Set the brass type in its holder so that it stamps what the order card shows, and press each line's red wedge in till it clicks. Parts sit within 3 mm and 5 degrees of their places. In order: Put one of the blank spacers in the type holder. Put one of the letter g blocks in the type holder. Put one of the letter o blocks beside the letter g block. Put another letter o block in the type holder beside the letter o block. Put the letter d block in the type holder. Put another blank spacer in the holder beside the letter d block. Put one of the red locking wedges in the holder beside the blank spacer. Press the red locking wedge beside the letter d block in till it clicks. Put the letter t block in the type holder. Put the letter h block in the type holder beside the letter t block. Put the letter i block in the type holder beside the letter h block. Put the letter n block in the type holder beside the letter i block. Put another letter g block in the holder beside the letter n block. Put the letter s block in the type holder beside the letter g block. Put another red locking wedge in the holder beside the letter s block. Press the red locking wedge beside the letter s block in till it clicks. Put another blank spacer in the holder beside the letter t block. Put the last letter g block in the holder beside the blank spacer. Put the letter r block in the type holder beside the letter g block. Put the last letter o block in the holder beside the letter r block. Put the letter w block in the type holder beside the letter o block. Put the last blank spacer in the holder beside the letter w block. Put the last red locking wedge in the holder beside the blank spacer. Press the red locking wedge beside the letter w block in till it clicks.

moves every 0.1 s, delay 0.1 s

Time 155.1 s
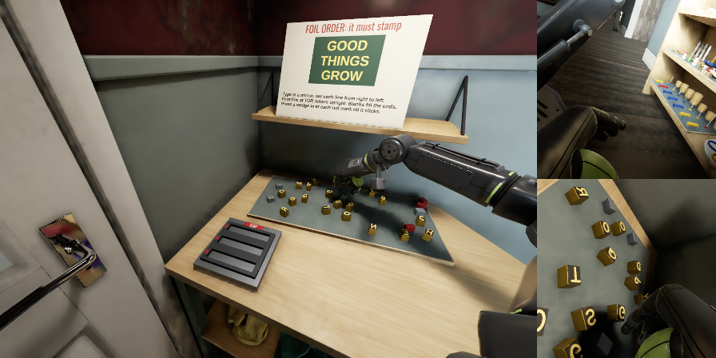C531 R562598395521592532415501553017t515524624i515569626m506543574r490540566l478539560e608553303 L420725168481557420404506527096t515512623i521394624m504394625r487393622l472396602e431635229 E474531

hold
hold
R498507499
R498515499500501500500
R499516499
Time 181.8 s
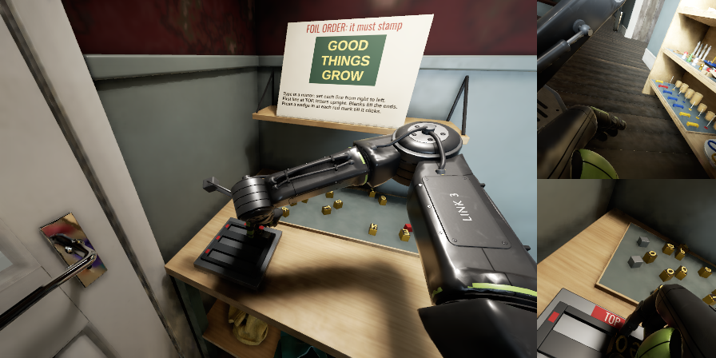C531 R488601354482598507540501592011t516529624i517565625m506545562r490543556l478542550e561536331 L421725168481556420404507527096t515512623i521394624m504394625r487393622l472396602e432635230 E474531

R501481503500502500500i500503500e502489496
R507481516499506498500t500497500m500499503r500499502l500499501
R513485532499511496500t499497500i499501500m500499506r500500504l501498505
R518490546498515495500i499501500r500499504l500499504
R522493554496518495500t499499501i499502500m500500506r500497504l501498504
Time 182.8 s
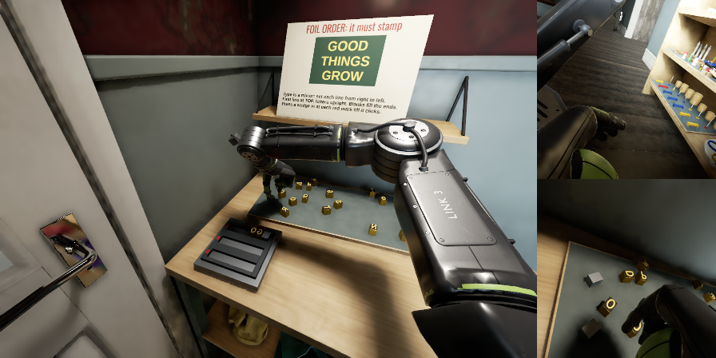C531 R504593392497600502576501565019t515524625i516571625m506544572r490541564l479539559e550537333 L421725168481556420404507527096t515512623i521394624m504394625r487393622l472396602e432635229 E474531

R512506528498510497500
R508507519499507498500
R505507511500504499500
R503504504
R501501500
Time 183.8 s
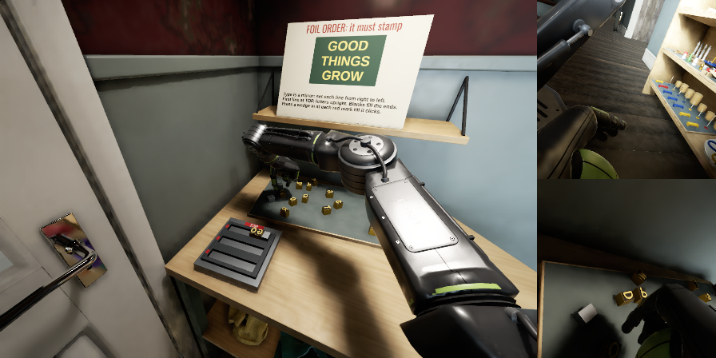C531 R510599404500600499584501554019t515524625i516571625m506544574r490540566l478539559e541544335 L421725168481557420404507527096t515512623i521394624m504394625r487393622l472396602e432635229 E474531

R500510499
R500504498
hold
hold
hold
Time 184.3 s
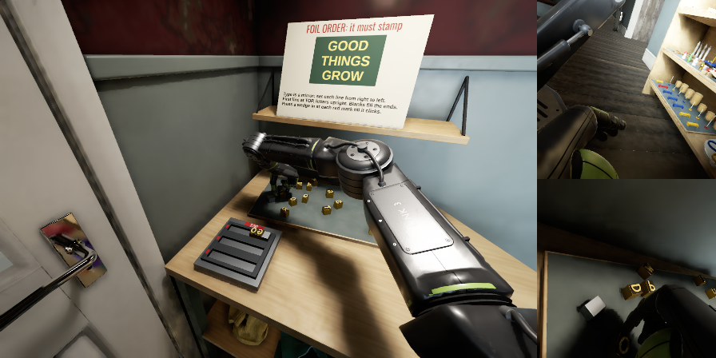C531 R510603404500600499585501553019t515524625i516571625m506544574r490540566l478539559e541545335 L421725168481557420404507527096t515512623i521394624m504394625r487393622l472396602e432635229 E474531

Rt500506500i499496500
hold
R500499499t500506500i500495500
Rt500504500i500495500
Rt500501500i500499500
Rt501512496i502488496m500500499r500500499l501500499
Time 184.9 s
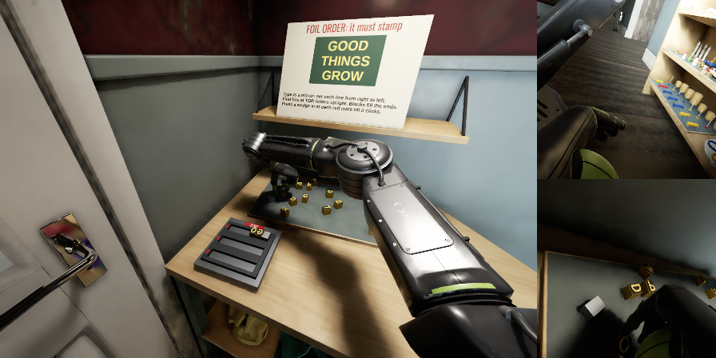C531 R509603404500600499585501553011t515529625i515566626m507544574r490540566l478539559e541545335 L421725168481556420404507527096t515512623i521394624m504394625r487393622l472396602e432635229 E474531

Rt502523491i504478492m500500497r500500497l501500497
Rt502526490i504476491
Rt503526489i504475490m500500497r500500497
Rt503528488i504472488m500500497r500500497l501501497
Rm500500497
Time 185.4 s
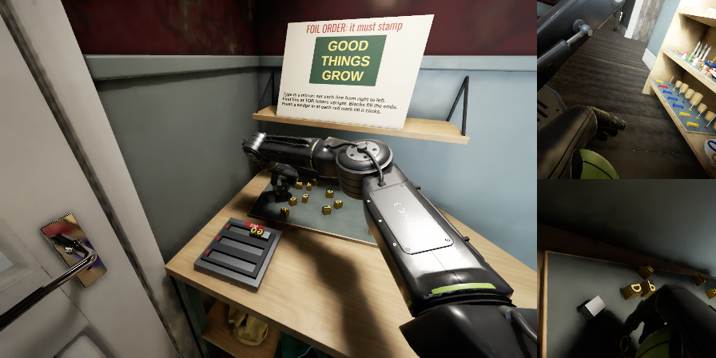C531 R509603404500600499585501553007t515532624i518565625m507544570r490540562l479539556e541545335 L421725168481556420404507527096t515512623i521394624m504394625r487393622l472396602e432635229 E474531

Rt504528488i503471487m500500497r500500497
Rm500500497r500501497l500500498
Rt505527489i503472488m500500497l500500498
Rt505526490i505474490m500500497r500501497l500500498
Rt503524491i504476491m500500497l500501498
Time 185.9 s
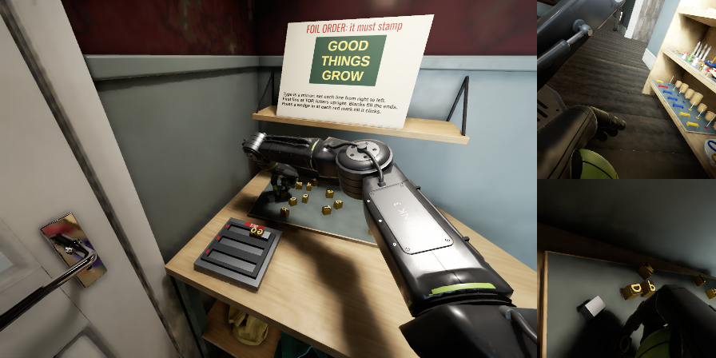C531 R509603404500600499585501553007t516532624i518565625m507544565r490541558l479540552e541545335 L421725168481556420404507527096t515512623i521394624m504394625r487393622l472396602e432635229 E474531

Rt503522491i501477491m500501498r500501498
R500498499t507528487i495471486
Rt509528488i503472488m500501499r499501499l500501500
R500493499t507526490i502475490r499501499
R501485499t505525491i504477491l500501500e499490498
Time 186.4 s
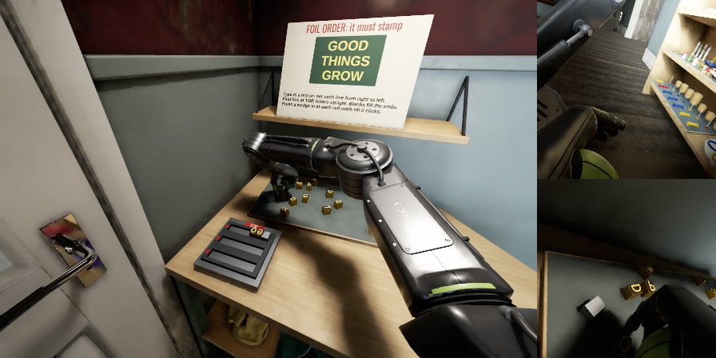C531 R509603404500600499585501553008t518532624i515564625m507545563r490542556l478541551e541545335 L421725168481556420404507527096t515512623i521394624m504394625r487393622l472396602e432635229 E474531

R498479494500498500500t502523491i504478492
R491476484500494500500t501522492i504479492r500501500
R485478473500490500500t500521493i503480493
R479482464500487500500t500520493
R476488459500485500500i503481493
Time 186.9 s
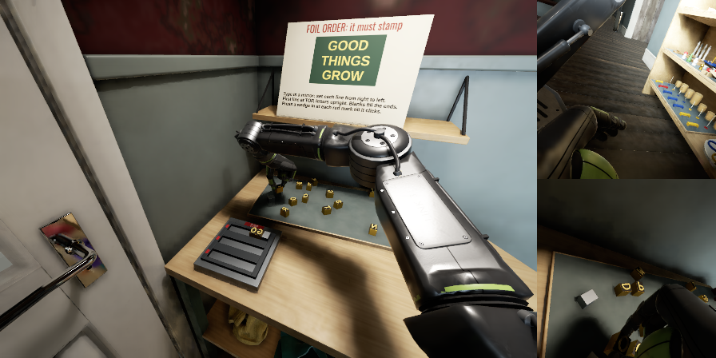C531 R503592394500600499577500564009t518531624i515564625m507545562r490543556l478542551e547536333 L421725168481557420404507527096t515512623i521394624m504394625r487393622l472396602e432635229 E474531

R475493457500483500500e511487495
R475496456500483500500e508488495
R475498456499483500500t500521492i504479492e504492497
R477500458499484500500e501494498
R479501462499485500500t500522492i504478492e499495498
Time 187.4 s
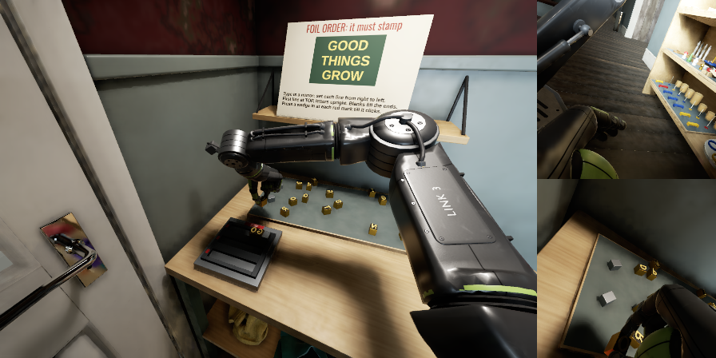C531 R490591371501600500553500585008t517531624i516564625m507545562r490543556l478542551e550531331 L421725169481557420404507527096t515512623i521394624m504394625r487393622l472396602e432635230 E474531

R481503466499487500500t501523491i504477491e497496499
R484504471499489500500t501524491i503476491e496499500
R488505478500492501500e496499500
R492506485500495501500t502526490i502474489
R495504491499497500500t503525490i505475490
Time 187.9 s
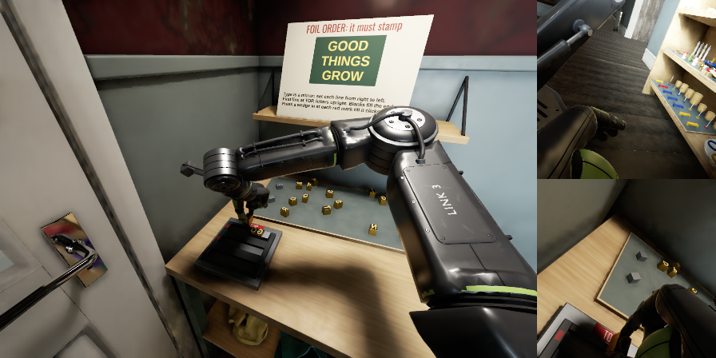C531 R482594357500600500537500593008t516532624i515564625m507545562r490543556l478542551e549530331 L421725169481557420404507527096t515512623i521394624m504394625r487393622l472396602e432635229 E474531

R498502496499498500500t502523491i504477491
Rt502522492
Rt503524491i501475490
hold
R500499499t503523491i504477491
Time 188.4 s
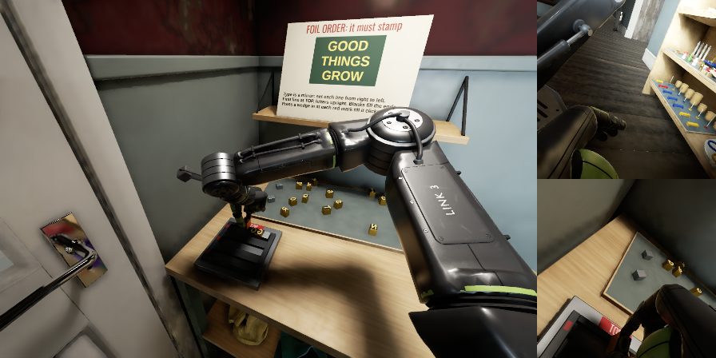C531 R482594356500600499536501593008t516532624i516564625m507545562r490543556l478542551e548530331 L421725168481557420404507527096t515512623i521394624m504394625r487393622l472396602e432635229 E474531

R500500499t502522492i503478491
R500505499500501500500t502521492
R499511499500502500500i504478492
R499512499
R500509499t502523491i503477491
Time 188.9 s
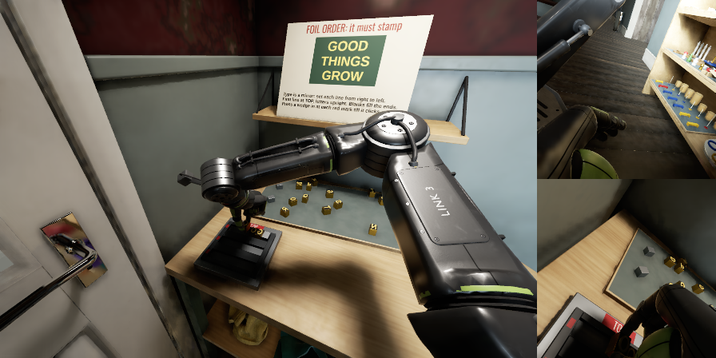C531 R481598356501600499537501593008t516531624i516564625m507545562r490543556l478542551e547532331 L421725168481557420404507527096t515512623i521394624m504394625r487393622l472396602e432635229 E474531

R502507499
R503505499
R503504499
R504505499t502524491i504475490
Ri505474490
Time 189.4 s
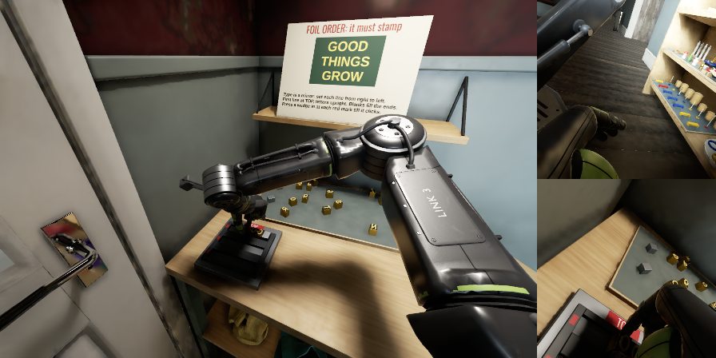C530 R482600356500600499537501593008t516532623i515565625m507545562r490543556l478542551e548533332 L421725169481557420404507527096t515512623i521394624m504394625r487393622l472396602e432635230 E474531

R503505500t502524491i505473489
R502505500500500499500
Rt502526489i501470486
Rt503531486i500466483
Rt504532485i501465482
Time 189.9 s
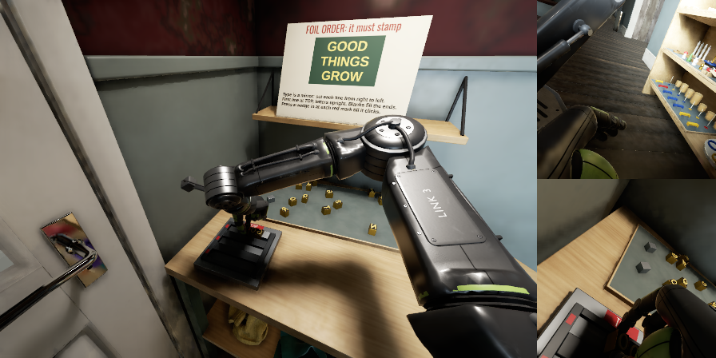C530 R482601356500600500537500593008t516533623i517565625m507545562r490543556l478542551e548534332 L421725169481557420404507527096t515512623i521394624m504394625r487393622l472396602e432635230 E474531

R501501499t505532486i505466484
R501494499t505530487i506469486
R501489499t504527489i505472488
R498486500t503525491i505475490
R496486501t502523492i504477491
